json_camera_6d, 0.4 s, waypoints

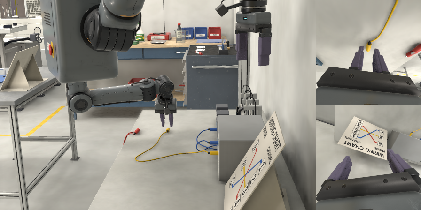R 253 -125 1164, 3 97 26, -37 -23 90, 94. L 43 81 1983, 8 80 60, -99 0 13, 27. Base. Camera 643, -3 -97 -26
{"right": {"position": [0.253, -0.125, 1.164], "rotation": [-0.929, 0.127, -0.347, -0.367, -0.229, 0.901], "gripper": 0.094}, "left": {"position": [0.043, 0.081, 1.983], "rotation": [-0.105, 0.604, -0.790, -0.991, 0.000, 0.132], "gripper": 0.027}, "base": [0.000, 0.000, 0.000]}

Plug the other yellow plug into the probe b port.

{"right": {"position": [0.253, -0.125, 1.164], "rotation": [-0.929, 0.127, -0.347, -0.367, -0.229, 0.901], "gripper": 0.094}, "left": {"position": [0.045, 0.093, 1.998], "rotation": [-0.096, 0.604, -0.791, -0.993, 0.002, 0.121], "gripper": 0.027}, "base": [0.000, 0.000, 0.000]}
